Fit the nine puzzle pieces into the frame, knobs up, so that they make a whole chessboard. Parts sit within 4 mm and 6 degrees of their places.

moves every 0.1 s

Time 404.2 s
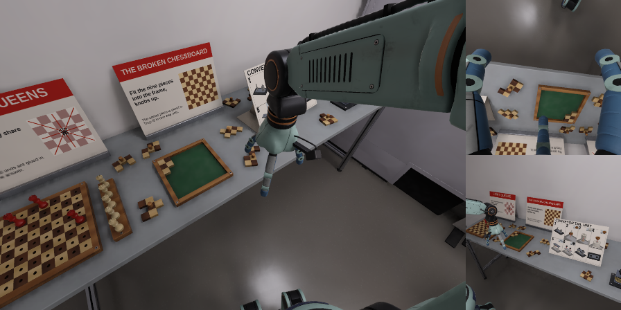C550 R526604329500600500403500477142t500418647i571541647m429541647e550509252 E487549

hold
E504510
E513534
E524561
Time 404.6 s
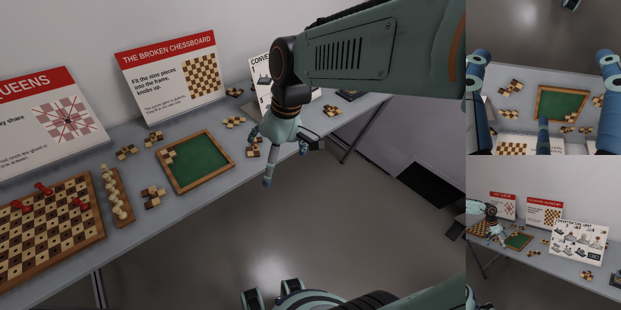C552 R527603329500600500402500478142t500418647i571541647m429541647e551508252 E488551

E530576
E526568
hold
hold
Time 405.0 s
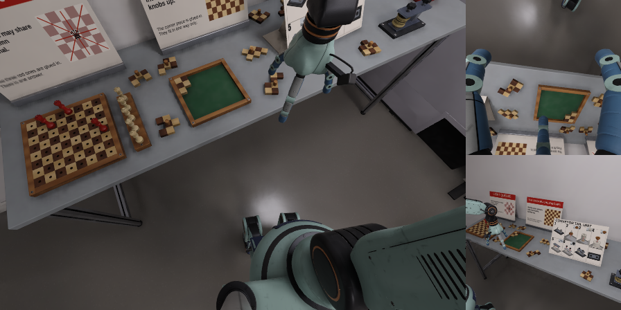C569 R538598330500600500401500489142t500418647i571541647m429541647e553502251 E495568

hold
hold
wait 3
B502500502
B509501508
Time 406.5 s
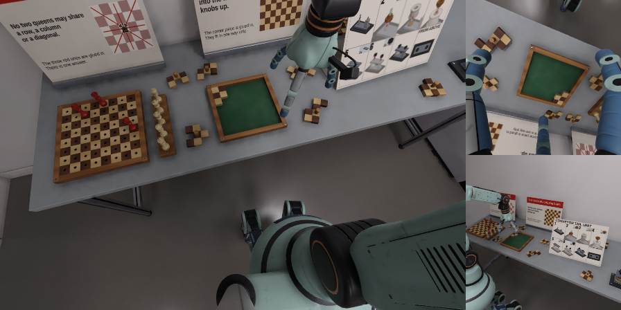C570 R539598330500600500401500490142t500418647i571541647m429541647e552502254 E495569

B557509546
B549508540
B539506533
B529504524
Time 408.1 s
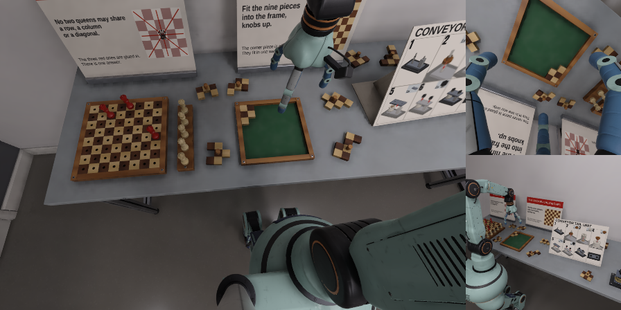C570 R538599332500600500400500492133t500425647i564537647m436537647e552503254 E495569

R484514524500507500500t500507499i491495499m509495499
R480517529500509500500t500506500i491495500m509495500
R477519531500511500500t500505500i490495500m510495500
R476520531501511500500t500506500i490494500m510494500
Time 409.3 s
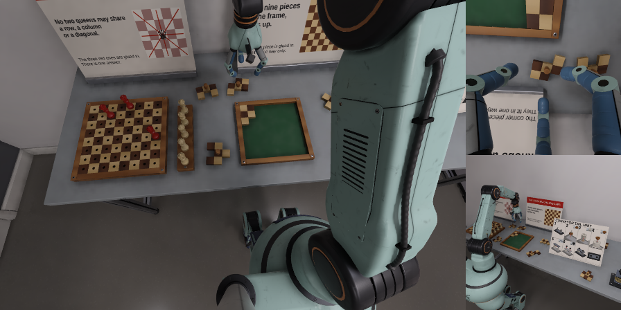C570 R507626372501600499408501538058t500455647i529517647m471517647e535527298 E495569

R490527513t500512500i496497500m504497500
R497524505t500512500i498499500m502499500
R500518501t500506499i490494497m510494497
R501511500t500504500i499500500m501500500
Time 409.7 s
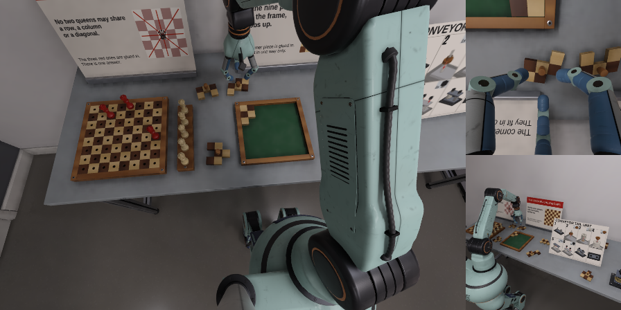C570 R505636375500600500409500541041t500470647i524514647m476514647e532533304 E495569

R500505500t500508497i490495496m510495496
Rt500502500i503502501m497502501
Ri503502501m497502501
hold
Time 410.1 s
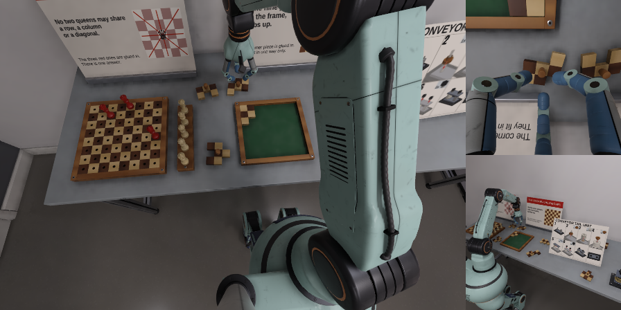C570 R505637375500600500409500541034t500473646i521512646m479512646e532533304 E495569

hold
R500503501
R500506502
R501510503
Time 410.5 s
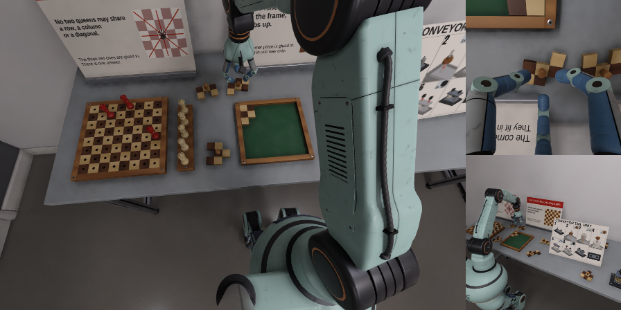C570 R505638376500600500409500540039t500472646i524514647m476514647e532534305 E495569

R501514504
R501517504
R500517503
R500516502
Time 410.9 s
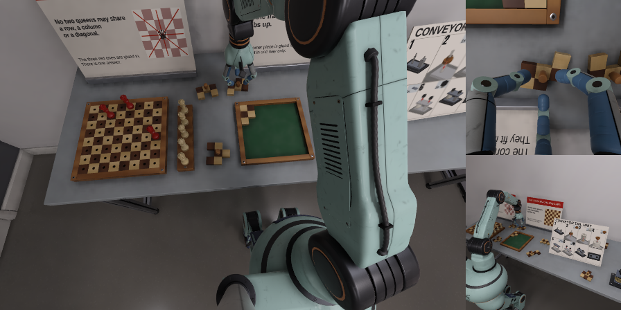C570 R505645377500600500409500541039t500472646i524514647m476514647e532537308 E495569

R500515502
R500511501
R500508500
hold
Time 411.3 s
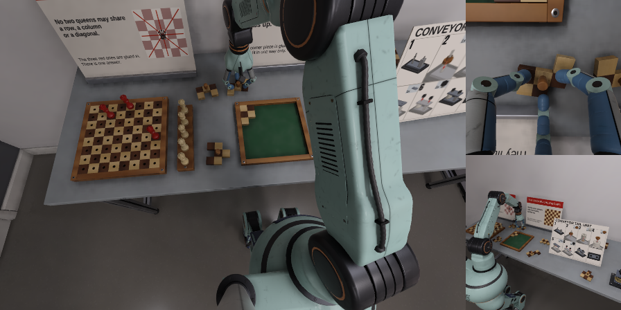C570 R505650378500600500409500540039t500472646i524514647m476514647e531540310 E495569

hold
hold
Rt500504500i496497500m504497500
hold
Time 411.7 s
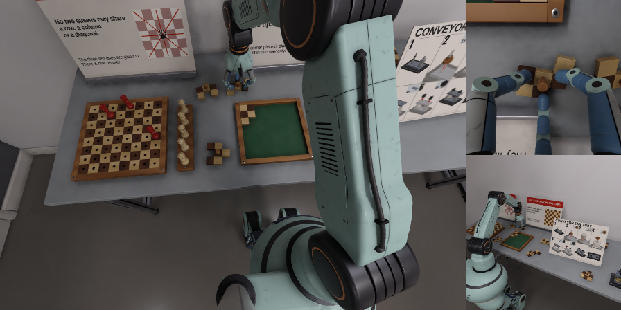C570 R505650378500600500409500540036t500474646i522513647m478513647e531540310 E495569

Rt500504500i496497500m504497500
Rt500504500i495498500m505498500
Rt500504500i495498500m505498500
Rt500504500i495498500m505498500
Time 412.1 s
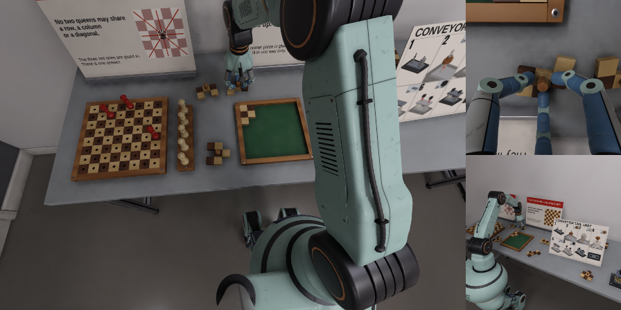C570 R505650378500600500409500540025t500479646i517510647m483510647e531540310 E495569

Rt500504500i496497500m505497500
Rt500504501i496497500m504497500
Rt500504501i496497500m504497500
Rt500505500i495497500m505497500
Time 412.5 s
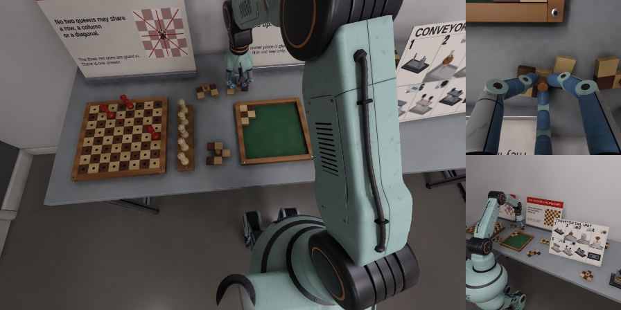C570 R505650378500600500409500540014t500484647i513507647m488507647e531540310 E495569

Rt500506500i495497500m505497500
Rt500501500i499500500m505497500
Rt500505498i494497497m505497497
Rt500509495i489494493m510494493
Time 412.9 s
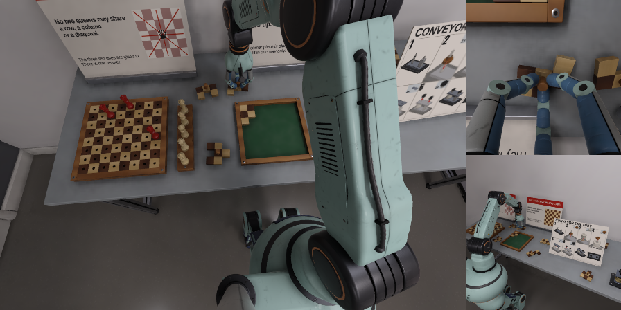C570 R505650378500600500409500540011t500485648i512507648m490506648e531540310 E495569

hold
hold
hold
R500498500i491493494
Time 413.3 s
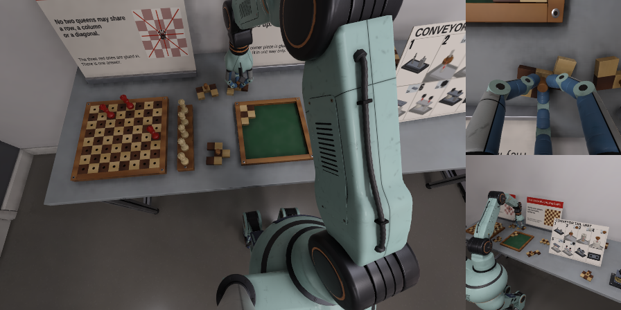C570 R505650378500600500409500540010t500486647i511507647m490506647e531540310 E495569

R500495500
R500489500
R501484500
R502479497
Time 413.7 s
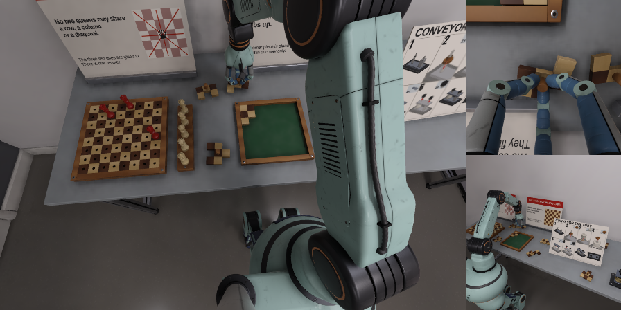C570 R505645378500600500409500540010t500486647i511506646m490506646e531538308 E495569

R503476492499499500500
R504483481499497500500
R507491471500496500500
R509497466500495500500
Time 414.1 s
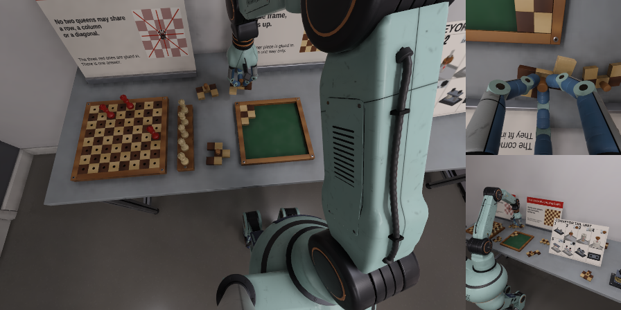C570 R508639368500600500407500536010t500486647i511506646m490506646e534530301 E495569

R510499466500495500500
R510500467499495500500
R509499467499495500500t500509496i489493494m511494494
R509499466500495500500t500510495i488492493m512494493
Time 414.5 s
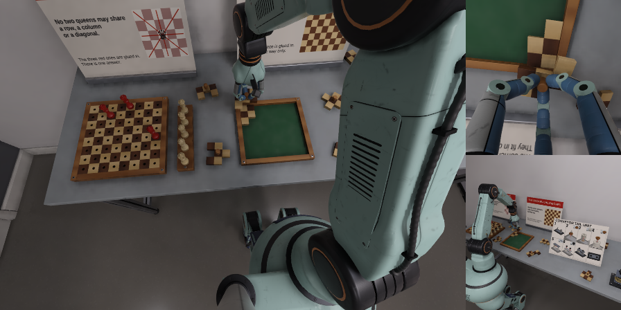C570 R512639354500600500404500529010t500486647i511506646m490506646e537521293 E495569

R509499465500495500500
R509500466499496500500
R510501468499496500500m512493493
R509503471499497499500
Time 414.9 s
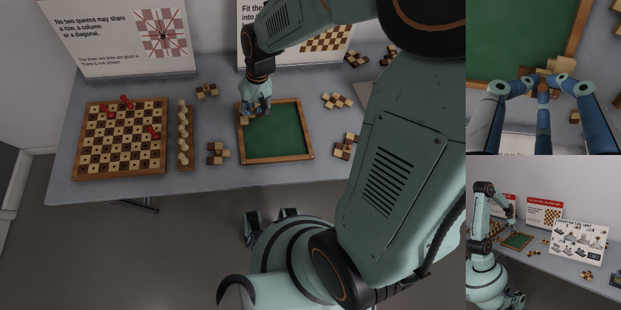C570 R516639341499600501403499523009t500486647i511506646m490506646e540515284 E495569

R508507474499498499500t500511495i487491492m513492492
R505512484
R502514494
R501511499
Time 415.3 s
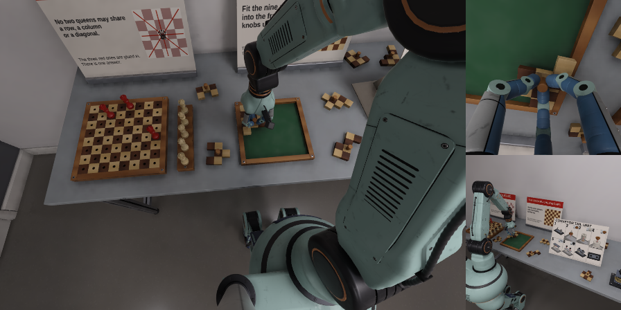C570 R518644333500600500402500521009t500486647i511506646m490506646e541514282 E495569

R500507499
R500503499
hold
hold
R500501500
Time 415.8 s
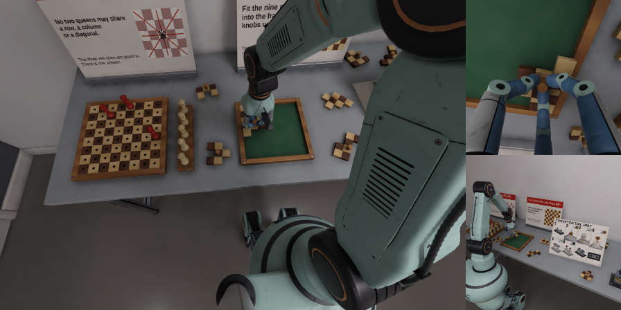C570 R518645333500600500402500522009t500486647i511506646m490506646e540515283 E495569

R499501500500499499500
R499501500
R500502500
R500503500
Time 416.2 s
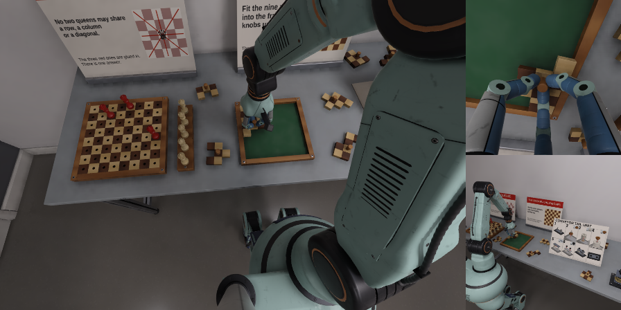C570 R518646333501600500402501521009t500486647i511506646m490506646e540515284 E495569

R500503499
R500503499
R500503500
hold
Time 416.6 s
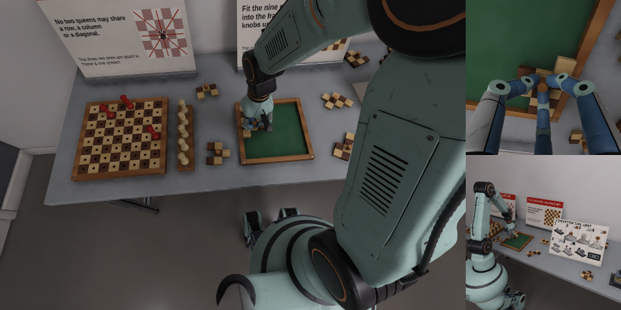C570 R518647333501600500402501521009t500486647i511506646m490506646e539516285 E495569

hold
R500500500
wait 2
R500501500
R500503500
R500504500
R499504500
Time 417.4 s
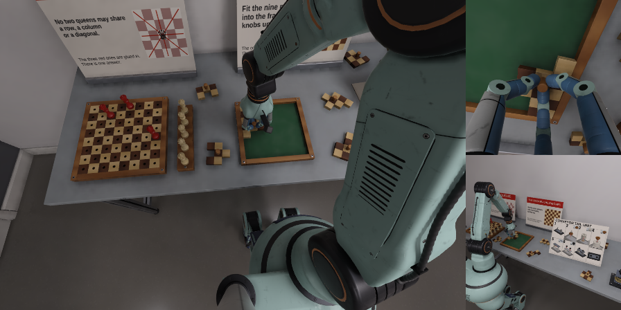C570 R518648333501600500402501521009t500486647i511506646m490506646e539516286 E495569

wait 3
R500500500t500506497i493496496m507497496
Rt500499500i499500500m501500500
Rt500498500i502501500m498501500
Rt500496500i504502500m496502500
Rt500490500i509505500m490506500
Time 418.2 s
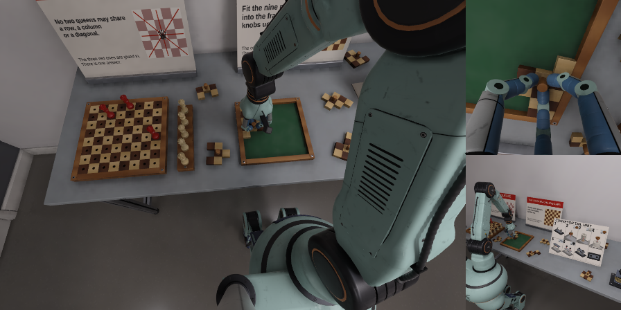C570 R518649333501600500402501521014t500484647i513507647m488507647e539516286 E495569

Rt500488500i512507500m488507500
Rt500492500i509505500m491505500
Ri505503500
hold
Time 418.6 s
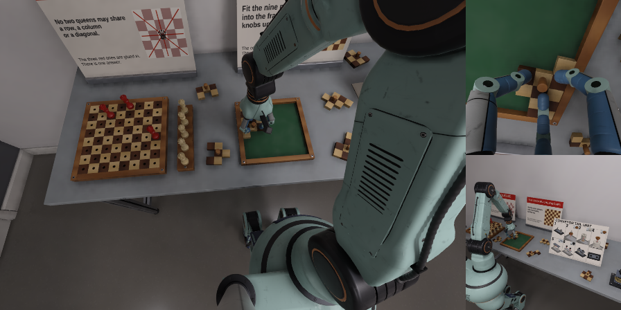C570 R518649333501600500402501521037t500473647i523513647m477513647e539516286 E495569

hold
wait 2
R500497500
R500494500
R500487500
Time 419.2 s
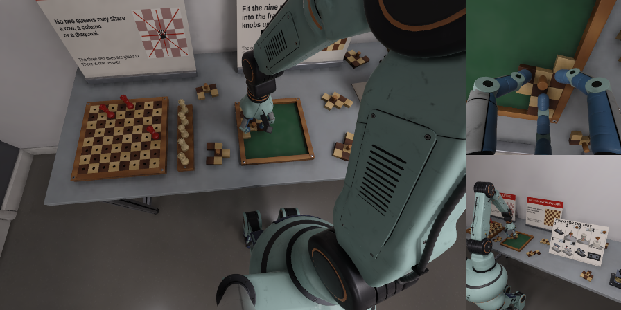C570 R518647333501600500402501521038t500473647i523513647m477513647e539516285 E495569

R501481499
R507478497
R516478496
R530486493500502500500
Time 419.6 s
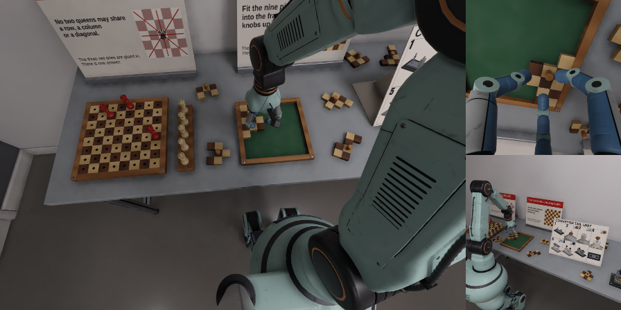C570 R521639332501600500402501521038t500473647i523513647m477513647e543511278 E495569

R541495491500503500500
R545499489500504500500
R547500488500504500500
R546500488500504499500
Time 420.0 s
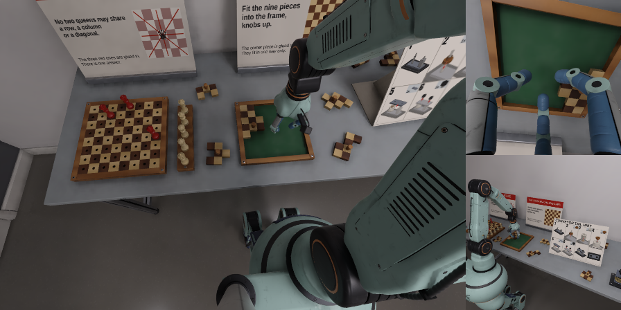C570 R543638327500600500404500527038t500473647i523513647m477513647e550508273 E495569

R547500488500505499500
R548500488500505499500
R548500487500505499500
R549500487500505499500
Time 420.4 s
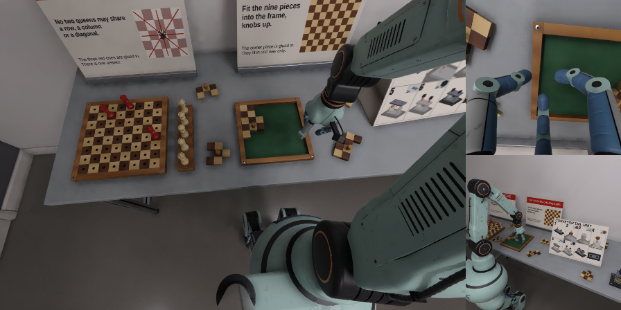C570 R563637322500600501406500534038t500473647i523513647m477513647e554507269 E495569

R549500487500505499500
R549500487499505499500
R550501487499504499500
R549502487500503499500
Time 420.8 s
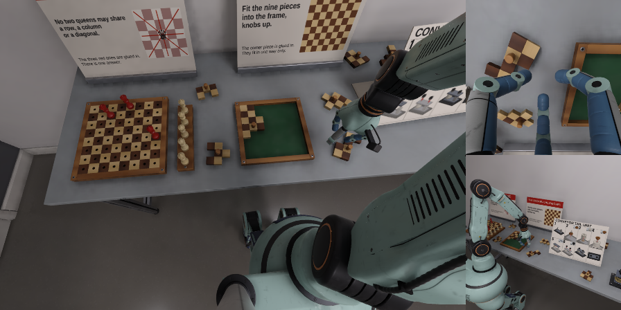C570 R585638317500600500408500540038t500473647i523513647m477513647e559507268 E495569

R545505488500502499500
R531514492
R517523497
R507525500
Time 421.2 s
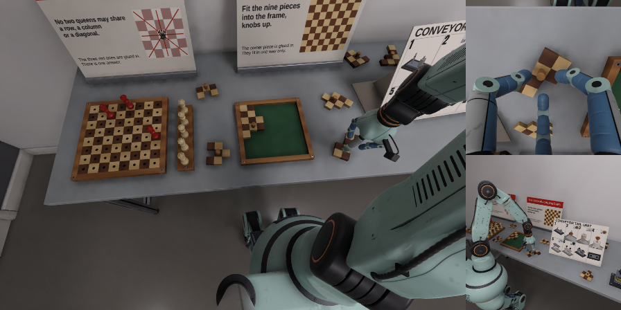C570 R596645314500600500409500541038t500473647i523513647m477513647e566509274 E495569

R502522499
R500516499
R500508500
R500504500
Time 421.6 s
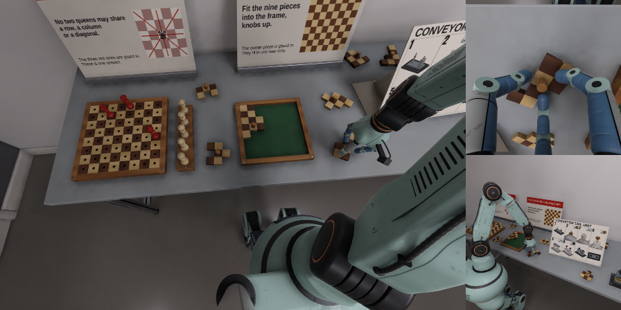C570 R596650314500600500409500541038t500473647i523513647m477513647e569512279 E495569

hold
R500500500
hold
Rt500506500i496497500m504498500
hold
Rt500506500i496497500m504498500
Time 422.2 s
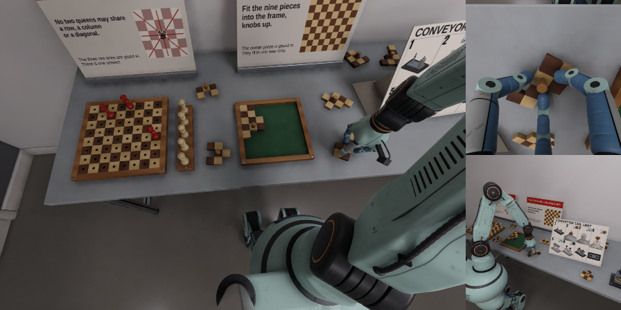C570 R596650314501600500409500541034t500476647i522513647m478512647e569512279 E495569

Rt500506500i495498500m504498500
Rt500506500i495498500m504498500
Rt500506500i495498500m504497500
Rt500506500i495497500m504497500
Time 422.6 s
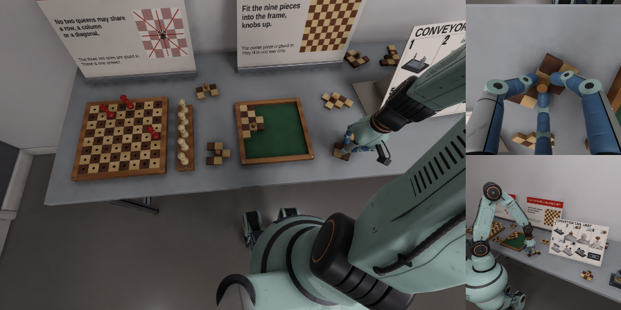C570 R596650314501600500409500541020t500484647i516509647m484510647e569512279 E495569

Rt500506500i495497500m504497500
Rt500506500i495497500m505498500
Rt500506500i495497500m505498500
Rt500504498i496498498m504498498
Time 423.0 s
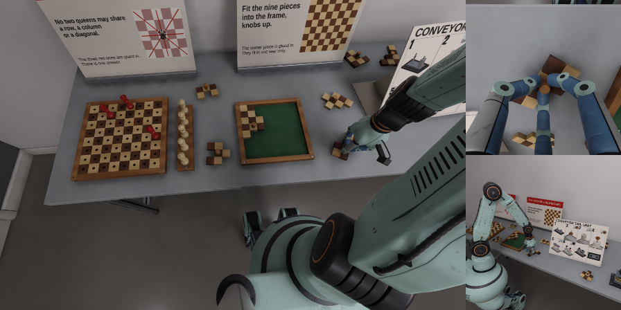C570 R596650314501600500409500541011t500489648i512507648m486508648e569512279 E495569

Rt500507495i491495494m509494494
Rt500511493i486492491m514491491
Ri486492491
Rm514492492
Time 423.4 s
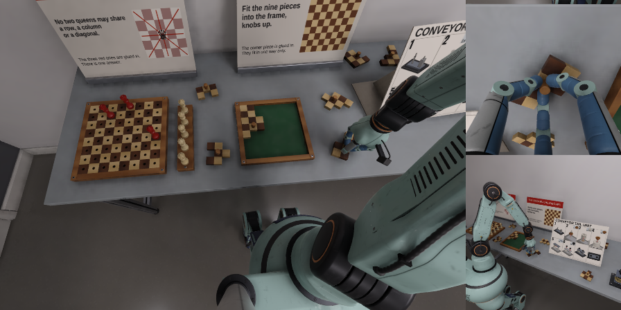C570 R596650314501600500409500541009t500490646i511507646m487507647e569512279 E495569

hold
hold
R500498500
R500496500
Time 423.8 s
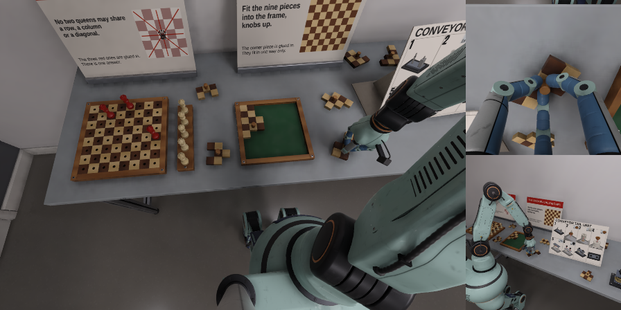C570 R596650314501600500409500541009t500490646i511506646m487507646e569512279 E495569

R501493500
R501489500
R500485499
R499482499
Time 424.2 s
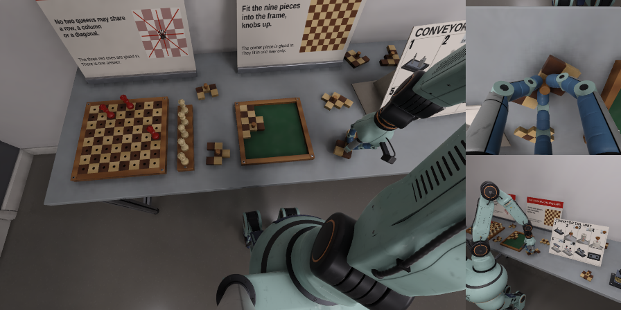C570 R596646313501600500409500541009t500490646i511506646m487507646e567510275 E495569

R498479500
R496478502500502500500
R488483507500506500500
R478490512500511501500
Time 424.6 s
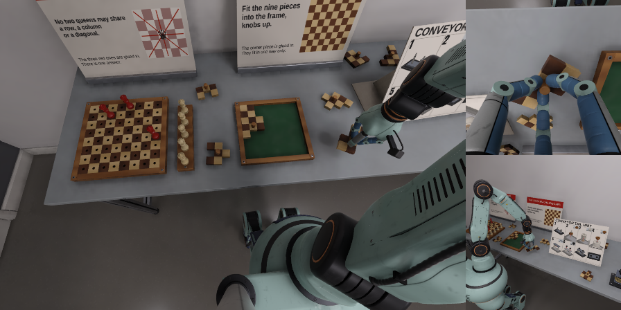C570 R595638314501600501410501543009t500490646i511506646m487507646e563507269 E495569

R470495515500515501500
R468498515500517500500t500510495i486494493
R468499515500518500500
R468499516501518501500
